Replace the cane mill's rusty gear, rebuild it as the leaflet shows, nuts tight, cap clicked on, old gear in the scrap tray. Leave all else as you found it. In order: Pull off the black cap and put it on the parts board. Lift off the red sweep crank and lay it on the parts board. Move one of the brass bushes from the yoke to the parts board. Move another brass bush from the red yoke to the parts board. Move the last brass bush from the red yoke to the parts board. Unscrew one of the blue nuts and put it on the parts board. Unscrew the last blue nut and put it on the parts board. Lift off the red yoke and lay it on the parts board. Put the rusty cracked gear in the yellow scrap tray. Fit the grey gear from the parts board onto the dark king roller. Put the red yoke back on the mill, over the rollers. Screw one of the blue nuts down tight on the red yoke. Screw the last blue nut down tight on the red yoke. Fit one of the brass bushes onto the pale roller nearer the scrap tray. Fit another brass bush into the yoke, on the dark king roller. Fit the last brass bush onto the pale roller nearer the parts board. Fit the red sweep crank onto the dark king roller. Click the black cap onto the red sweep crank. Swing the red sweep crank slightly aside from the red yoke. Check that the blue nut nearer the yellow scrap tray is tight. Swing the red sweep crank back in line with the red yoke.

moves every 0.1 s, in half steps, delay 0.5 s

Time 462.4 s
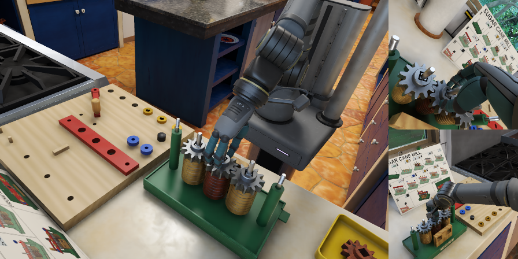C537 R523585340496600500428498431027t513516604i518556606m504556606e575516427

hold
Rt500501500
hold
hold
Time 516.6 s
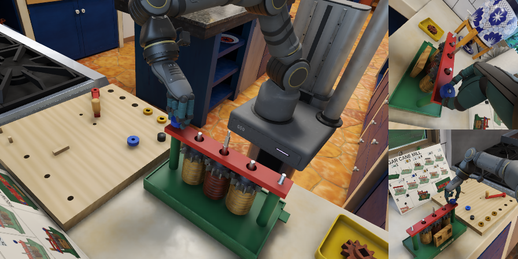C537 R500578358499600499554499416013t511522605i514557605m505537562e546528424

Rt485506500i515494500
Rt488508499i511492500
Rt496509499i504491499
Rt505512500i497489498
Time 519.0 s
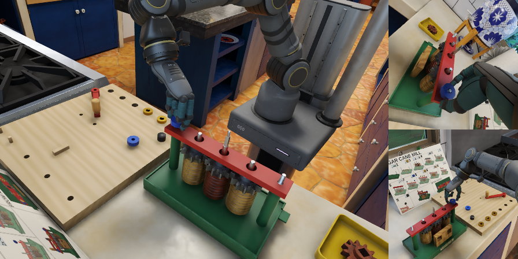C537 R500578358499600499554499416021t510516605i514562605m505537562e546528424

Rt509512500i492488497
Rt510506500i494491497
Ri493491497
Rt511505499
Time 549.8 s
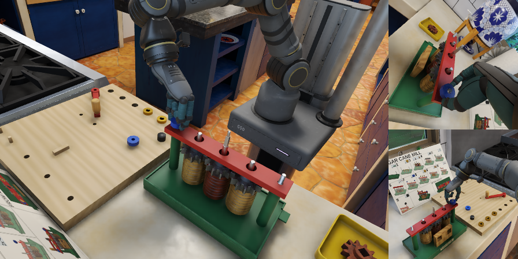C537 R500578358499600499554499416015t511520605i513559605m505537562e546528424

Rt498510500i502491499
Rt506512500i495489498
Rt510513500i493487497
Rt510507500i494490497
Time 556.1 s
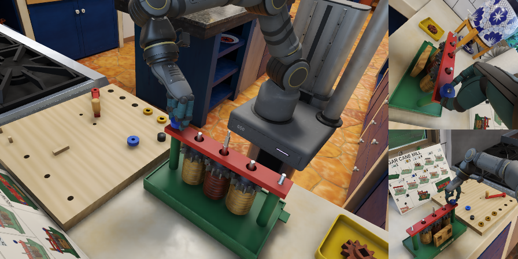C537 R500578358499600499554499416014t512521604i513559605m506537556e546528424

Ri501493498
Rm500500499
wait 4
R502500500
hold
hold
Rt501512497i501488497
Rt500503499i500497499m500500501
Rt500495500i500505500m500500502
Rt498496500i503505500m500500503
R500498500t492498500i509502500
Rt487503500i514497500m500500502
Rt485507500i514493500
Rt491509500i508492500m500500501
Rt500511500i501491499m500500501
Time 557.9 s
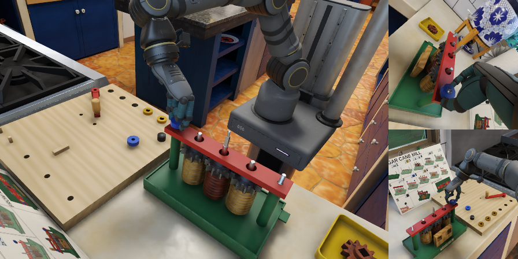C537 R500578358499600499554499416016t512519604i512559604m506537554e546528424

Rt508513500i495488498m500500501
Rt510512499i493488497m500500501
Rt510507500i493492498
Rt510506499i493492497m500500501
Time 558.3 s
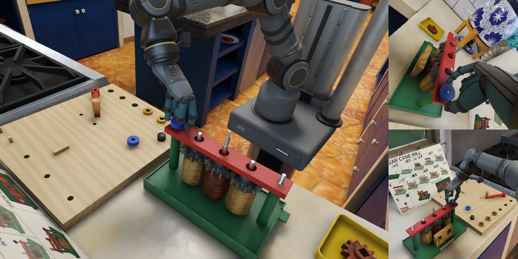C537 R500578358499600499554499416016t499519605i526559605m506537557e546528424

Rt511505499i493493497
Rt512506498i493493496
Rt514506498i493493496
Rt515507498i493492497
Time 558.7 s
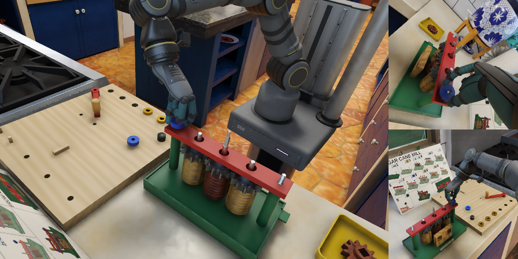C537 R500578358499600499554499416003t498529605i528551605m506537558e546528424

Ri493491497
Rt515508498
hold
Rt511493501i498504500
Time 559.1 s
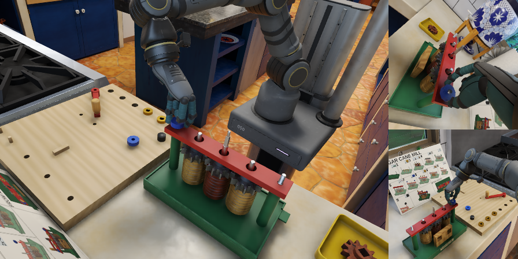C537 R500578358499600499554499416006t499527604i523554605m506537559e546528424

Rt510490502i498507501
Rt508491501i499507500
Rt498496500i505504500
Rt488501500i512499500
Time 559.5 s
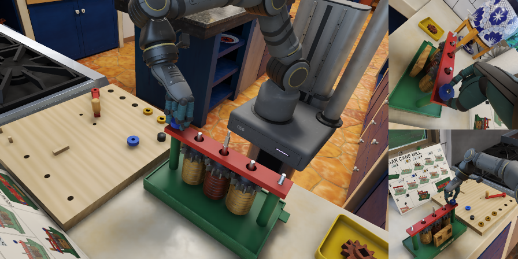C537 R500578357499600499554499416007t503527603i514555604m506537559e545528424

Rt484506500i516494500
Rt487509500i512492500
R500500500t496510500i505491500
Rt505512500i497489499
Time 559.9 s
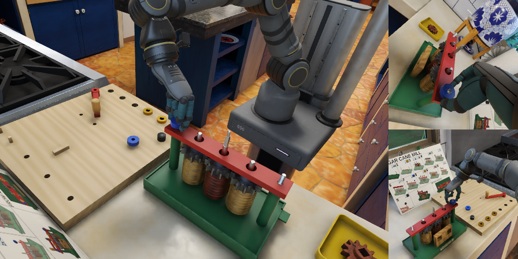C537 R500578358499600499554499416019t512518604i512561605m506537559e546528424

Rt510513499i493487497
Rt511507500i494491497
Ri494492497
Rt510506499i493493497
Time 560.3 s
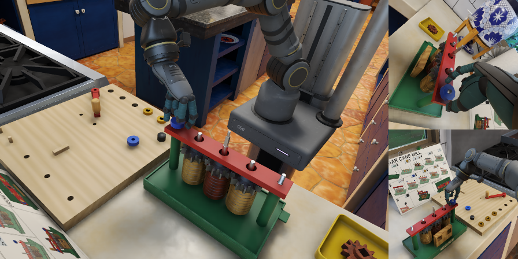C537 R500578358499600499554499416016t499520605i526559605m506537559e546528424

Rt512506499i493493497
Rt513506498i492493496
Rt514507498i492492496
Rt514507498i493492497
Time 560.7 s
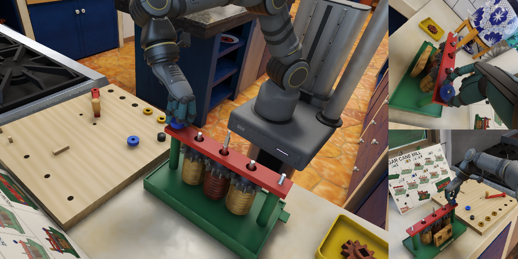C537 R500578358499600499554499416003t499528604i527551605m506537559e546528424

Rt515508498i495491497
Ri496491497
Rt511507499i498491498
Rt510500500i499498499
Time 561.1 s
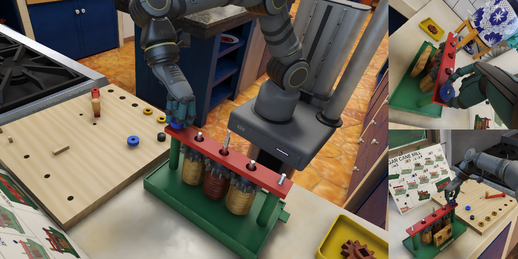C537 R500578358499600499554499416006t500527604i522554605m506537559e546528424

Rt510492501i499506500
Rt510490501i499508500
hold
Rt502497500i500503500
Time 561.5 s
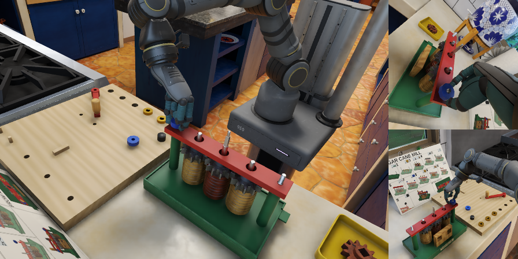C537 R499579357499600499554499416007t504526603i514555604m506537559e545528424

Ri501501500
Rt499499500
Rt500500501
Ri500500501m500499503
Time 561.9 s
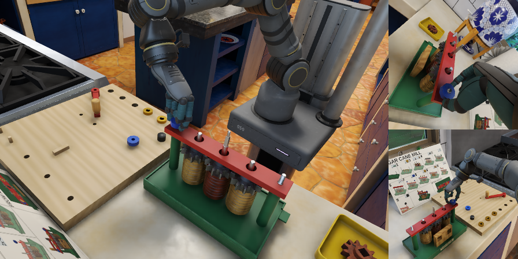C537 R500578358499600499554499416017t511519604i512560604m506537559e546528424

Rm500499504
Rt500498500i500502501
hold
Ri500501500
R500502500
hold
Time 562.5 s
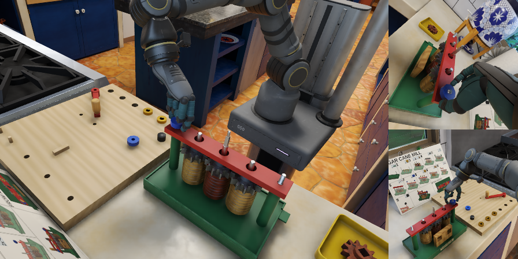C537 R500578358499600499554499416022t513516605i513563605m506537559e546528424

hold
R500502500
hold
hold
hold
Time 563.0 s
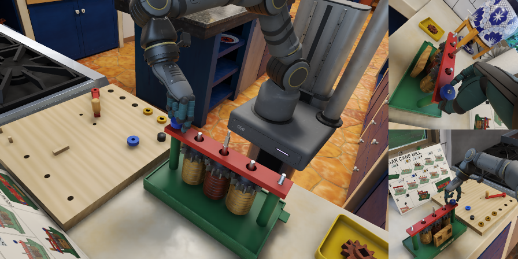C537 R500578358499600499554499416024t513514605i513565605m506536563e546528424

R498502502
hold
hold
R500502500
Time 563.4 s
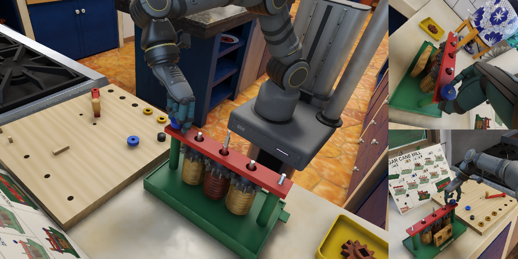C537 R500579358499600499554499416024t513514605i513565605m506536563e546528424

hold
hold
hold
hold
R500498500
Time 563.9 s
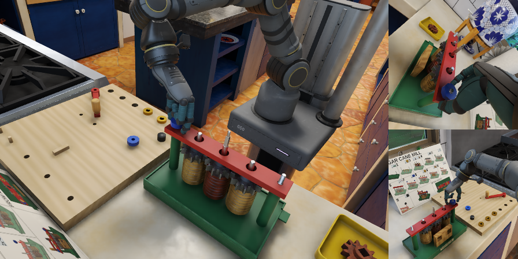C537 R500579358499600499554499416024t513514605i513564605m506536563e546528424

R500496500
hold
R498494500
R498494500
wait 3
Rt500504500i500497500
Rt500506500i500495500
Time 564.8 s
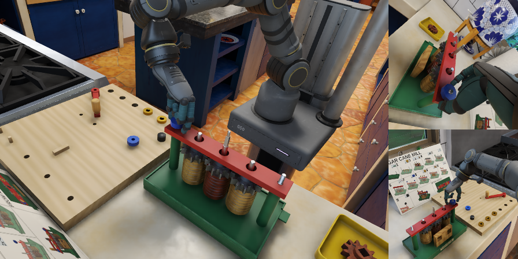C537 R500579358499600499554499416024t513514605i513564605m506536563e546528424

Ri500495500
Rt500505500i500495500
Rt500500499i500495500
Ri500495500
Rt500504499i501497499
Rt500509499i501493498m500500498
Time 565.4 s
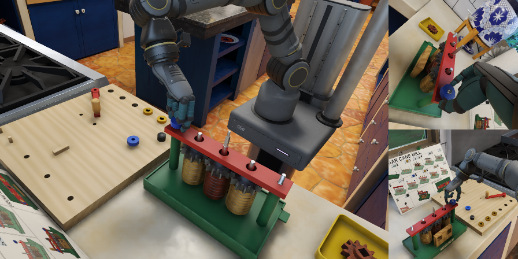C537 R500578358499600499554499416020t513517605i513562605m506536563e546528424

Rt500511499i501492498m500500497
Rt501510498
Rt501510498m500500497
Ri501491498m500500497
Rt501510498
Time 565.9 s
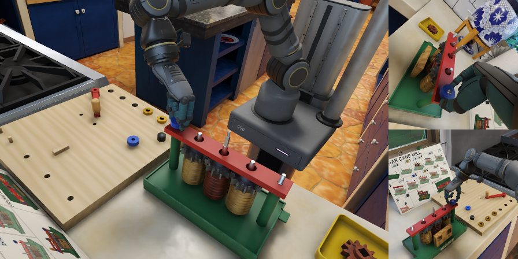C537 R500578358499600499554499416016t513519604i513558605m506536563e546528424

Rm500500497
hold
Rt501511498i502490498m500500497
hold
Rm500501498
